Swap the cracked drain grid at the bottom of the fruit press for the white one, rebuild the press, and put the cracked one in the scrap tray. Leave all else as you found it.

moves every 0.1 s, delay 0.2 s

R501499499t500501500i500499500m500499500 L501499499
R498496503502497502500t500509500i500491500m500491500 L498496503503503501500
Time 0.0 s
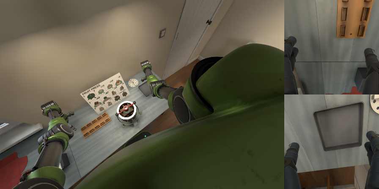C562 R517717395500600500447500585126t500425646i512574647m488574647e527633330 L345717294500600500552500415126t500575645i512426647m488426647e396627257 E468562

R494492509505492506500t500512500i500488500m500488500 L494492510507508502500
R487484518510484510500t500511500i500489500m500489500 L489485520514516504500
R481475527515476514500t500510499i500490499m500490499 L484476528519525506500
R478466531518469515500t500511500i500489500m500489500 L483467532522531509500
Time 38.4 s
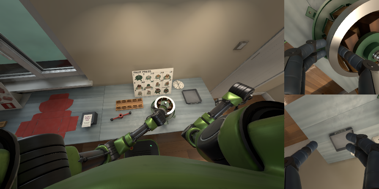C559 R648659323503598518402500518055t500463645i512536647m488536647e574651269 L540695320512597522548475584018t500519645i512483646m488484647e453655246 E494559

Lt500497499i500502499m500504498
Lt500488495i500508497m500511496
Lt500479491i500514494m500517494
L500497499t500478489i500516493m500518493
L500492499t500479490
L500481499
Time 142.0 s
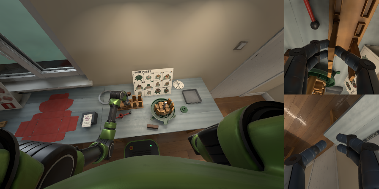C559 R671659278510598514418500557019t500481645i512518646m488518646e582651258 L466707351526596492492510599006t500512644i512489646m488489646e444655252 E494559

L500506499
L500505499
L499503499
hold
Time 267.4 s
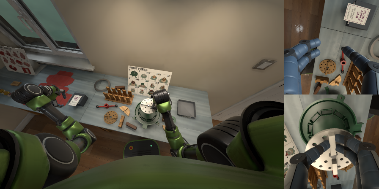C559 R524671326490599492479490403006t500490645i512513646m488513647e556656244 L360648326483599502508500600043t500531645i512471646m488470647e417649263 E494559

R501537499500499501500
R501540499
R501541499
R501542499
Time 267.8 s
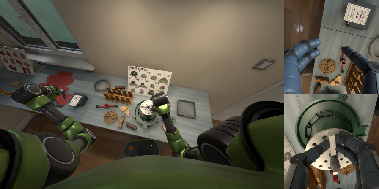C559 R524682326490599492479490403006t500490645i512513646m488513647e558655239 L360648326483599502508500600043t500531645i512471646m488470647e417649263 E494559

R501542499
R501540499
R501537499
R501531499500500500500
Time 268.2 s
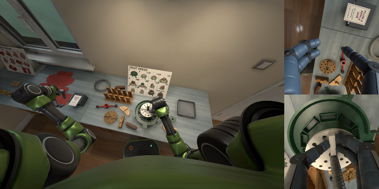C559 R523695326490599492480490403006t500490645i512513646m488513647e559655236 L360648326483599502508500600043t500531645i512471646m488470647e417649263 E494559

R501523499
R501515499
hold
hold
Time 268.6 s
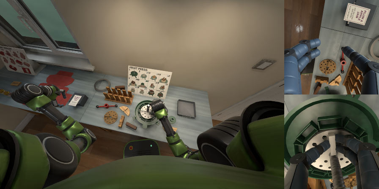C559 R524704326490599491480489403006t500490645i512513646m488513647e560654235 L360648326483599502508500600043t500531645i512471646m488470647e417649263 E494559

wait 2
Rt500518490i500486494m500484493
Rt500506497i500495498m500494498
Rt500499500i500501500m500501500
R500498499t500498500i500502500m500502500
R500497500t500497500i500503500m500503500
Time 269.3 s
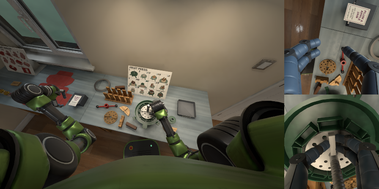C559 R524704326490599491480490403008t500488645i512514646m488514647e560654235 L360648326483599502508500600043t500531645i512471646m488470647e417649263 E494559

R500495500t500496500i500504500m500504500
R501486499t500492500i500506500m500505499
R503476499500501500500
R508463503501503500500i500502500
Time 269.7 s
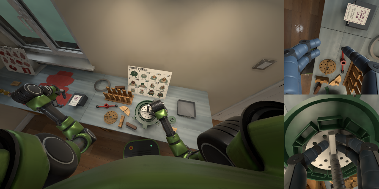C559 R523703326490599491480489403017t500484645i512518646m488518647e560654235 L360648326483599502508500600043t500531645i512471646m488470647e417649263 E494559

R516455508501506500500m500501500
R527453516501511501500
R538454521502515501500
R546458526502519501500
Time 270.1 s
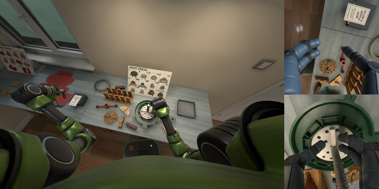C559 R527691328489599493474491404024t500479645i512520646m488520646e558655237 L360648326483599502508500600043t500531645i512471646m488470647e417649263 E494559

R551460529503521501500
R552463530503522500500
R552464530503522500500
R552465529503522500500
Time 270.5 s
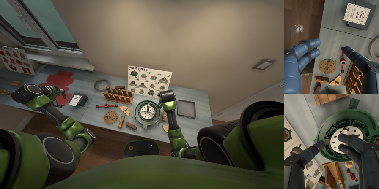C559 R542678337486599498455492411024t500479645i512520646m488520646e554656244 L360648326483599502508500600043t500531645i512471646m488470647e417649263 E494559

R552465528503522500500
R553465528503522500500
R553465529503522499500
R553466529504521499500
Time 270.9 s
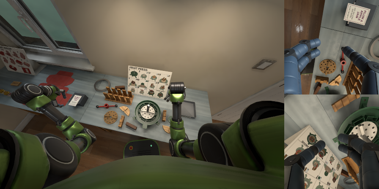C559 R557667346486599505435494424024t500479645i512520646m488520646e554656256 L360648326483599502508500600043t500531645i512471646m488470647e417649263 E494559

R553466530504521499500
R552465530504522499500
R550465529503521499500
R544470525502519498500
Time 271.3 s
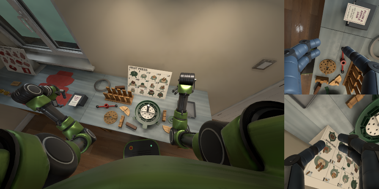C559 R574657356488599511420497441024t500479645i512520646m488520646e557653271 L360648326483599502508500600043t500531645i512471646m488470647e417649263 E494559

R535476519502515498500
R523485512
R512492505501505499500
R505497501
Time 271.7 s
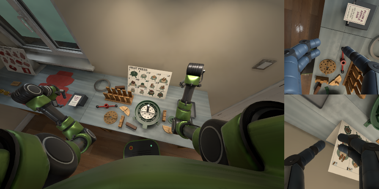C559 R586649363492598515410500456024t500479645i512520646m488520646e561650282 L360648326483598502508500600043t500531645i512471646m488470647e417649263 E494559

hold
hold
hold
R500497500 L501497499
R500490499e500491501 L501490499e500491501
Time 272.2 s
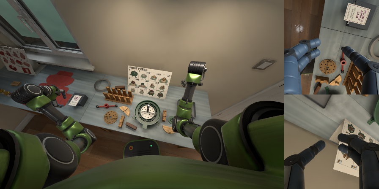C559 R587648364493598516410500457024t500479645i512520646m488520646e561649283 L360648326483598502508500600043t500531645i512471646m488470647e417649263 E494559

R501481499e500482501 L500481499e500482501
R501474499e500474501 L500473499e500474501
R501472499e500471500 L500471499e500471500
R500475499e500474499 L501475499e501474500
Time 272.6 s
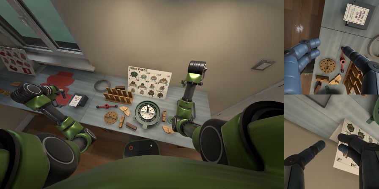C559 R587648364493598516410500457024t500479645i512520646m488520646e561649283 L360648326483598502508500600043t500531645i512471646m488470647e417649263 E494559

L501484499
R500492499 L501492499
hold
hold
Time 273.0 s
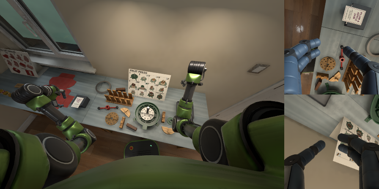C559 R587648364493598516410500457024t500479645i512520646m488520646e561649283 L360648326483598502508500600043t500531645i512471646m488470647e417649263 E494559

hold
B501505497
R501499498 B502514491
B503526483
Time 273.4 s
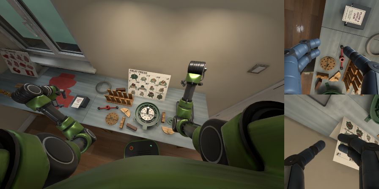C559 R587648364493598516410500457024t500479645i512520646m488520646e560649283 L360648326483598502508500600043t500531645i512471646m488470647e416649263 E494559

B504537476
B505546470
B507553465
B508559461
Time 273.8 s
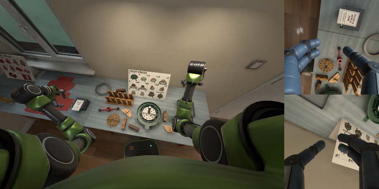C559 R586648364492598516410500457024t500479645i512520646m488520646e559649283 L359648326483598502508500600043t500531645i512471646m488470647e415649263 E494559

B509563459
B509564458
B509563458
B508560460
